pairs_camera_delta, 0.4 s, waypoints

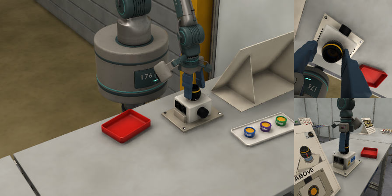R 160 -14 1807, 2 84 54, -65 42 -63, 68. Base. Camera 1082, -1 -84 -54

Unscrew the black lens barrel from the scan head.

position x=-2 y=-3 z=+5 rotation rx=+0.3 ry=+9.0 rz=+6.2 grip=-9 | base forward=+0 left=+0 turn_left=+0.0
